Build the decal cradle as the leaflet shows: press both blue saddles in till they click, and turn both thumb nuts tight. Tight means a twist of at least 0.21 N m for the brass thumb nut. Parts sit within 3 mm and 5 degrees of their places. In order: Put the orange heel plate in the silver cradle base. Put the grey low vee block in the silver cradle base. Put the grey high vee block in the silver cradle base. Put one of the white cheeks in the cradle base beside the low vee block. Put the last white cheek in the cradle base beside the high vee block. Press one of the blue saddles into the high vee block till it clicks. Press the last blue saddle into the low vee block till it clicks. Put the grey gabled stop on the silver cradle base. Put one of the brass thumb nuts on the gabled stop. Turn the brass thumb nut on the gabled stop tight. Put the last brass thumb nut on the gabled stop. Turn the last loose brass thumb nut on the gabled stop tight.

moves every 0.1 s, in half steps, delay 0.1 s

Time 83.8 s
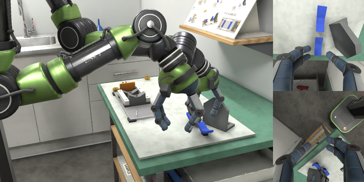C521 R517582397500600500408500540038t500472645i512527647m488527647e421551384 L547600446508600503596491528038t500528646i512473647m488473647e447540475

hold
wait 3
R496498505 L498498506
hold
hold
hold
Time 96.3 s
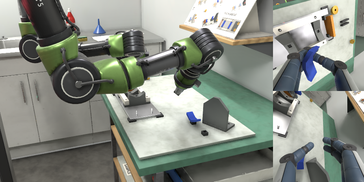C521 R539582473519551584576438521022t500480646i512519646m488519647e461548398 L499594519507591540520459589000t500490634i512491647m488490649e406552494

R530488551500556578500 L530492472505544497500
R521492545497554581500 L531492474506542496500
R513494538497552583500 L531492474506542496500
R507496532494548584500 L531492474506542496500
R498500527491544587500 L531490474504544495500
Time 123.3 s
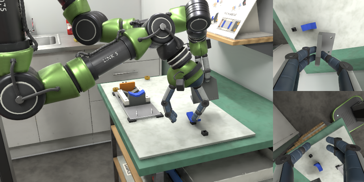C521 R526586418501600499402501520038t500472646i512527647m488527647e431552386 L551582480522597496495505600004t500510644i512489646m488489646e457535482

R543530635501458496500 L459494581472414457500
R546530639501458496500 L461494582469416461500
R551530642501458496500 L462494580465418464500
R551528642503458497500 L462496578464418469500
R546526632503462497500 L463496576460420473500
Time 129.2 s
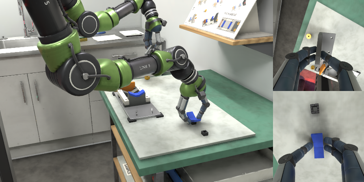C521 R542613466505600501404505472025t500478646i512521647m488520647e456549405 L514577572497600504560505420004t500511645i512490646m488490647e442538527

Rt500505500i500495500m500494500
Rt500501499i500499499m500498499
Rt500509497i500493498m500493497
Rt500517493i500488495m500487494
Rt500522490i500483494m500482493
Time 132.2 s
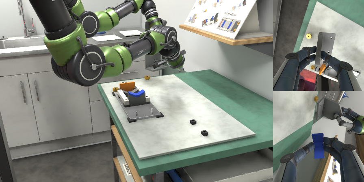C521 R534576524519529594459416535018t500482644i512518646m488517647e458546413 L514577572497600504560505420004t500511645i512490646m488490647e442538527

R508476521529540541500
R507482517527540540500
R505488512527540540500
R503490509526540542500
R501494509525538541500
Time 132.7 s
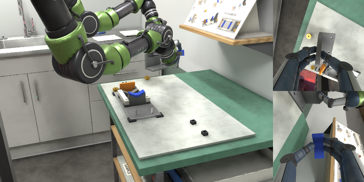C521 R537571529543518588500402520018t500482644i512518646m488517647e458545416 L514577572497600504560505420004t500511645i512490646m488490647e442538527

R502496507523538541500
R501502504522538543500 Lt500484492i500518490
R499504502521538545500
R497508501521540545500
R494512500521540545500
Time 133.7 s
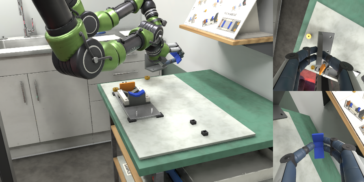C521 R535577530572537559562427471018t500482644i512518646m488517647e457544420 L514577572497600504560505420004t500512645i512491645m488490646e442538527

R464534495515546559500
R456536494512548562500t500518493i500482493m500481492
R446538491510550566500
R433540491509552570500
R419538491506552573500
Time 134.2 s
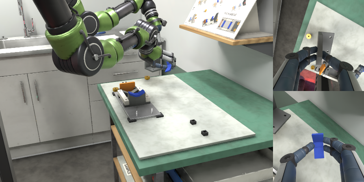C521 R525587529565566538572464441018t500482645i512517646m488517647e457543423 L514577572497600504560505420004t500512645i512491645m488491646e442538527

R407534495503554575500
R398532499500554578500
R390530503497556581500
R381524504495556582500
R385526505494552578500
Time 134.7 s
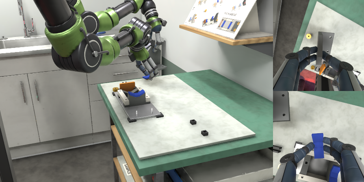C521 R502595528528594517551501414018t500482645i512517646m488517647e456542426 L514577572497600504560505420004t500512645i512491645m488491646e442538527

R398540503495544570500
R425552499498532552500
R457556497499518529500
R480544496500508513500
R492526498
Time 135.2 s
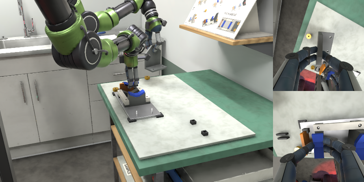C521 R487604529497599512529512405018t500482645i512517646m488517647e455541428 L514577572497600504560505420004t500512645i512491645m488491646e442538527

hold
hold
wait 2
R499502496501498498500
R498504493499496496500
R498506493
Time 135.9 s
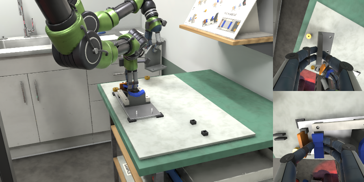C521 R487607529497599512529513405018t500482645i512517646m488517647e455541428 L514577572497600504560505420004t500512645i512491645m488491646e442538527

R497506495499498497500
R497508495
R497510497
R497510497
R497512497
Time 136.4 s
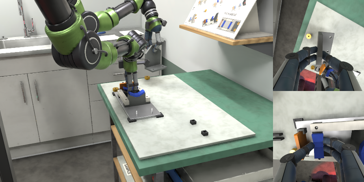C521 R486609528498599512530512405018t500482645i512517646m488517647e455541428 L514577572497600504560505420004t500512645i512491645m488491646e442538527

R497516495
R499518496
R499498497
hold
hold
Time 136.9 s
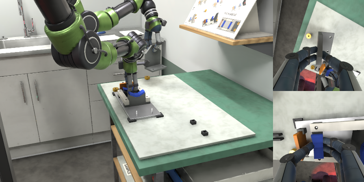C521 R486609528498599512530512405018t500481645i512517646m488516646e455541428 L514577572497600504560505420004t500512645i512491645m488491646e442538527

hold
hold
Li500515493
R497498495
R497494495
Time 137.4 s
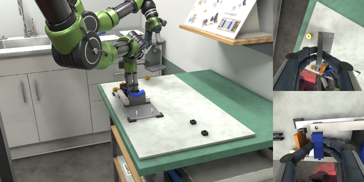C521 R486609528498599512530511405018t500481645i512517646m488516646e455541428 L514577572497600504560505420004t500512645i512491645m488491646e442538527

R499492496
R499492497
hold
hold
hold
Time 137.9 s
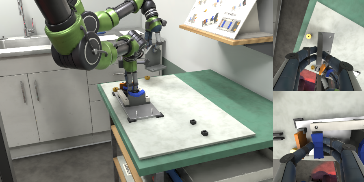C521 R486608528498599511530511405018t500481645i512517646m488516646e455541428 L514577572497600504560505420004t500512645i512491645m488491646e442538527

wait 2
R499498496502500501500
R497498495504500501500
R497502495
R499506496
R499510496
R499512497
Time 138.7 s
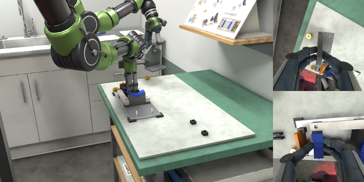C521 R486608528498599513530513405018t500481645i512517646m488516646e455542427 L514577572497600504560505420004t500512645i512491645m488491646e442538527

R497514497
R497516497
R497510497
hold
Ri500484494m500483494
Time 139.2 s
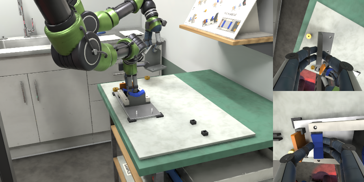C521 R486611528498599513530513406018t500481645i512517646m488516646e455542427 L514577572497600504560505420004t500512645i512491645m488491646e442538527

hold
hold
R497504495t500510496i500492497m500492497
R500502494t500501500i500500501m500499500
R500500494t500499500i500502500m500501500
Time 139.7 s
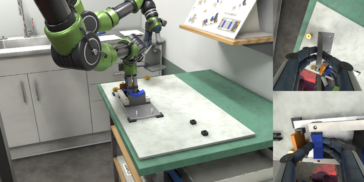C521 R486611528498599513530513405019t500480645i512516646m488516646e455542427 L514577572497600504560505420004t500512645i512491645m488491646e442538527

R498494493t500498500i500503500m500503500
R497474495i500503500m500503500
R499448496 L498496493
R511420485 L491494474500502500500
R529406467i500502500m500502500 L487494450501506498500
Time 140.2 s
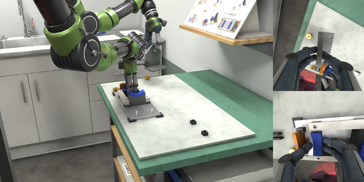C521 R486607527498599513530513406024t500477645i512519646m488519646e455542426 L514577572497600504560505420004t500512645i512491645m488491646e442538527

R556414438496500499500m500503500 L481492414502510492500
R577432411494500498500 L478490386506514489500
R595456394492500498500 L476490366503518490500
R604470386492500499500 L474490357501518492500
R606478385492500499500 L472490352499518496500
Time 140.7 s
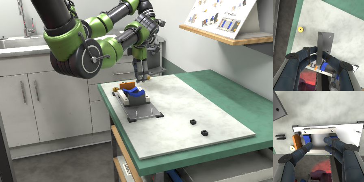C521 R501591512499599511530510405027t500477645i512521646m488522646e458545418 L510575551503600507552504415004t500512645i512491645m488491646e431547513

R606478385492500499500 L468488351496518499500
R604478384492500498500 L465488352496518501500
R604478386492498498500 L466490357496518501500
R601478387492498498500 L467490359496518501500
R600476389492500499500 L469492362496518501500
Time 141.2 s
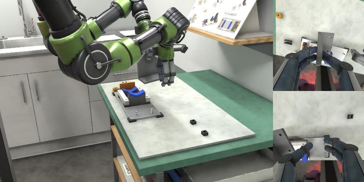C521 R521587490499600506530506405027t500477645i512521646m488522646e463545412 L504574523505600505541503409004t500512645i512491645m488491646e422550502

R595476392492500499500 L469500366494518504500
R589478398 L472514378493516508500
R574482419494500498500 L478538405494512511500
R557488440 L487558437497508510500
R534492467 L490564465t500481491
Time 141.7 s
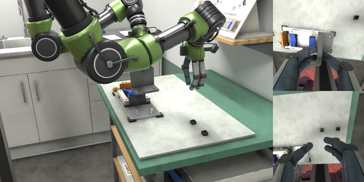C521 R543582466500600501531501405027t500477645i512521646m488522646e474542408 L498577494501600502529501404004t500512645i512491645m488491646e413552495

L494556486
R501498496498500499500 L496536494
hold
L498504499
hold
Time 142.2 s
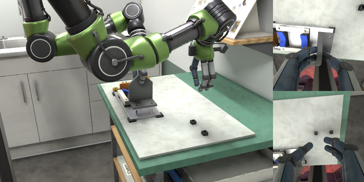C521 R546582463500600500531500405027t500477645i512521646m488522646e476541408 L497586491499600501528501404004t500512645i512491645m488491646e410552495

L498498499
hold
R498498499
hold
R497498501 L496498501
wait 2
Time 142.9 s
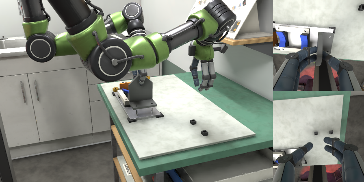C521 R546582463500600500530500405027t500477645i512521646m488522646e476541408 L497586492499600501528501404004t500512645i512491645m488491646e410552495

R496498499 L498496499
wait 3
L498500499498500499500
L497506501496500499500
L499510502494500498500
L499510502
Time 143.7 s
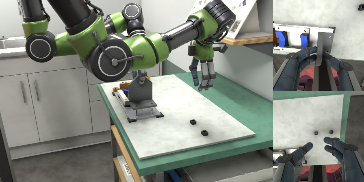C521 R546581463500600500530500405027t500477645i512521646m488522646e475541408 L497587492499600500528500404004t500512645i512491645m488491646e410552495

L500506500
Li500514494
L499502497
L500502500
L498506499
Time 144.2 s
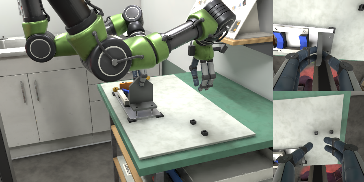C521 R546581463500600500530500405027t500477645i512521646m488522646e475541408 L497589492500600498528499404004t500512645i512490646m488491646e409552495

L498508499
L496510499
L498510499
L498510499
L498510499
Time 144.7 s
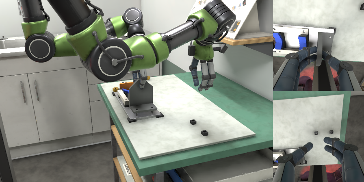C521 R546581463500600500530500405027t500477645i512521646m488522646e475541408 L497591492500600498528498404004t500512645i512490646m488491646e409552495

L498510499
L501510498
L501510498
L499512497
L496512499
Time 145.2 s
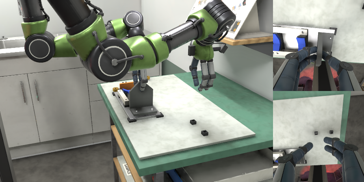C521 R546581463500600500530500405027t500477645i512521646m488522646e475541408 L498593492500600498528498404004t500512645i512490646m488491646e409552495

L496510499
hold
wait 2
L501500498t500483492i500513494m500515493
Lt500492497i500506498m500507497
L501498498t500501500i500499500m500499500
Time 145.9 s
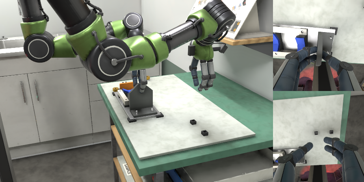C521 R546581463500600500530500405027t500477645i512521646m488522646e475541408 L497595492500600498528499404004t500512645i512490646m488490646e408552495

L499494497t500502500i500498500m500498500
L499478497t500503500i500497500m500498500
L498458499t500504500i500497500m500497500
L494428504500498500500t500509500i500490500m500490500
L489406515500492500500t500514500i500486500m500485500
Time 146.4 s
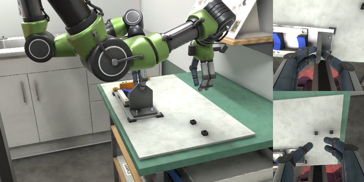C521 R546582463500600500530500405027t500477645i512521646m488522646e475541408 L497589492500600498528498404015t500517645i512485646m488485647e409552495

R498498499 L478400535500480500500
L469410557500466500500i500492501
L455448580500448500500
L446490598501436503500
L443528606501430503500i500499500
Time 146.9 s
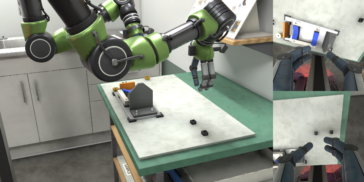C521 R546582463500600500530500405027t500477645i512521646m488522646e476541408 L492573503501600498549498413039t500529645i512473647m488472647e408552495

L444550608502430501500
L444564610502430501500
L444570610504430501500
L443572612504428501500
L442572610504430501500
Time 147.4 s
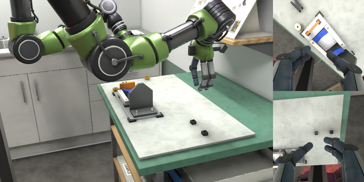C521 R546581463500600500530500405027t500477645i512521646m488522646e476541408 L479586529500600498589499454039t500529645i512472647m488472647e396552487

L443568606504432501500
L448562597504440501500
L461556569504456501500
L476550541504476501500
L489534515
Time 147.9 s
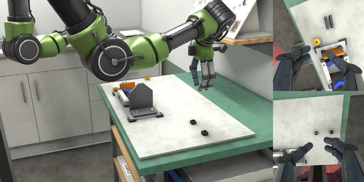C521 R546581463500600500530500405027t500477645i512521646m488522646e476541408 L470599547500600499600500492039t500529645i512472647m488472647e396551484

L497518503502496501500
hold
hold
hold
L497518501
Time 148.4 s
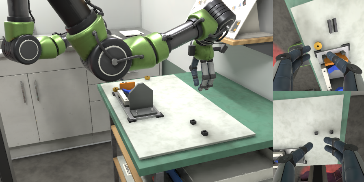C521 R546581463500600500530500405027t500477645i512521646m488522646e476541408 L469602548500600500600500494039t500529645i512472647m488472647e396551483

L497536501
L497556501
L497562501
L498556499
L498542499
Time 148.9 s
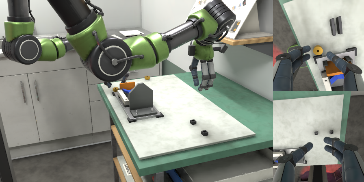C521 R546581463500600500530500405027t500477645i512521646m488522646e476541408 L469611548500600499600500494039t500529645i512472647m488472647e396551483

L496524499
hold
hold
L499500497
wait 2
L499498497i500499500
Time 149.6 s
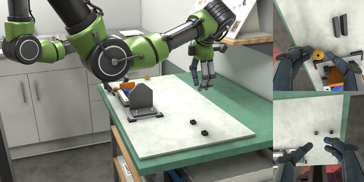C521 R546581463500600500530500405027t500477645i512521646m488522646e476541408 L469615548500600500600500494039t500529645i512472647m488472647e396551484

L499496496
hold
hold
L498496499
hold
hold
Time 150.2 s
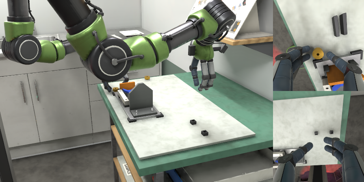C521 R546581463500600500530500405027t500477645i512521646m488522646e476541408 L469615548500600500600500494040t500529645i512472647m488472647e396551483

hold
Lt500495500i500505500m500505500
hold
Li500505500m500505500
Lt500495500i500505500m500505500
Lt500496500i500505500m500505500
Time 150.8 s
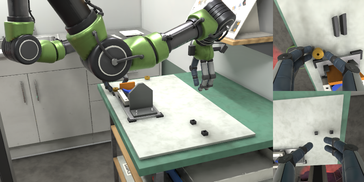C521 R546581463500600500530500405027t500477645i512521646m488522646e476541408 L469615548500600500600500494030t500524645i512476647m488477647e396551483

Lt500496500i500505500m500505500
Lt500496500i500505500m500505500
Lt500496500i500505500m500505500
Lt500499500i500501500m500501500
Lt500495498i500504498m500504498
Lt500489496i500508497m500508497
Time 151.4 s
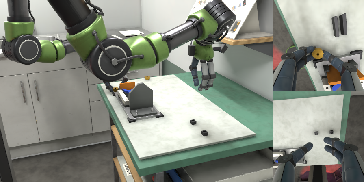C521 R546581463500600500530500405027t500477645i512521646m488522646e476541408 L469615548500600500600500494021t500520646i512481647m488482647e396551483

Lt500485494i500512496m500511496
Li500511496m500511496
L499498497i500512496m500512496
hold
hold
L500484500502502501500
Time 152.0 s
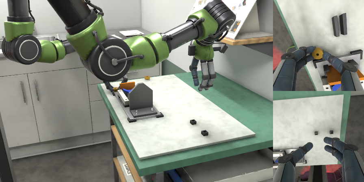C521 R546581463500600500530500405027t500477645i512521646m488522646e476541408 L469615548500600500600500494018t500518645i512482646m488483646e396551483

L501460503504504501500
L512440514516518501500
L530430531537540503500
L549432543553558504500
L560442549563570506500
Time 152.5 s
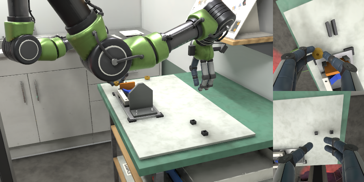C521 R546581463500600500530500405027t500477645i512521646m488522646e476541408 L471607550499600509599502484018t500518645i512482646m488483646e396551484

L568450545566576504500
L571454535566578504500
L574452524564576504500
L579448510561576505500
L581448496560576504500
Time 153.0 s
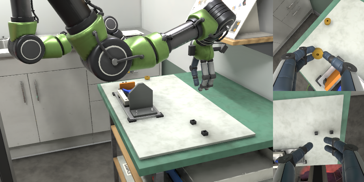C521 R546581463500600500530500405027t500477645i512521646m488522646e476541408 L488594561516582555573528437018t500518645i512482646m488483646e398552489

L581448484559574506500
L579450477556572508500
L577452470554570507500
L574456467552570508500
L567460461550568508500
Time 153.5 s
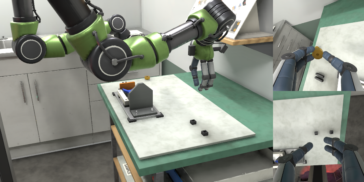C521 R546581463500600500530500405027t500477645i512521646m488522646e476541408 L504584558544559568536558427018t500518645i512482646m488483646e399552491

L561464454548566509500
L555466446546564508500
L550470441546564508500
L546474435544564508500
L541478431543562510500
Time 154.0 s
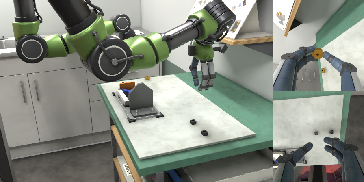C521 R546581463500600500530500405027t500477645i512521646m488522646e476541408 L519576548572540557498583444018t500518645i512482646m488483646e400552492

L536482427541560509500
L530486426541560509500
L527490422541560509500
L523492421541560509500
L520496416539560510500
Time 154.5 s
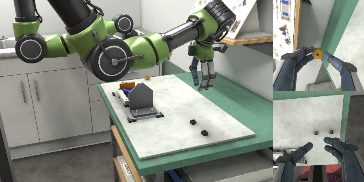C521 R546581463500600500530500405027t500477645i512521646m488522646e476541408 L528572530591531527472595484018t500518645i512482646m488483646e400552493

L515500414541560511500
L509504413541560511500
L502508415541560511500
L497510417541562511500
L493514418543564511500
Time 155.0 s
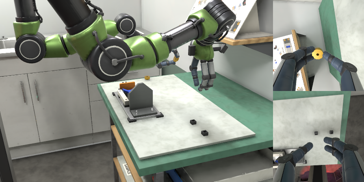C521 R546581463500600500530500405027t500477645i512521646m488522646e476541408 L531573513594535498467591523018t500518645i512482646m488483646e401552493

L490518421543564511500
L483522421544566514500
L474524424544566514500
L467524426546568515500
L460524426548570515500
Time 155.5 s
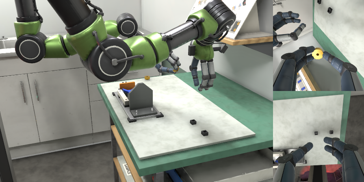C521 R546581463500600500530500405027t500477645i512521646m488522646e476541408 L528578494579551466483572567018t500518645i512482646m488483646e402552494

L455526431549574518500
L451530438551574518500
L446532447551576518500
L439536455553578519500
L434534464554580521500
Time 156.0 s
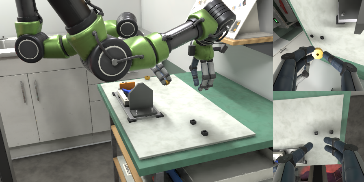C521 R546581463500600500530500405027t500477645i512521646m488522646e476541408 L518585481551573454515545588018t500518645i512482646m488483646e402552494

L431532474556580522500
L430524484557582525500
L431518493559582525500
L437524501558578523500
L441542506553570519500
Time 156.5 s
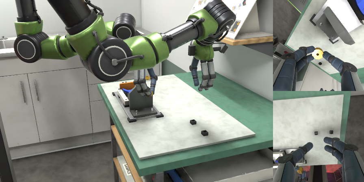C521 R546581463500600500530500405027t500477645i512521646m488522646e476541408 L503592476512595471562515577018t500518645i512482646m488483646e402552495

L453558510541554515500
L470562509525532508500
L486550506
L495530503
L498510499500502500500
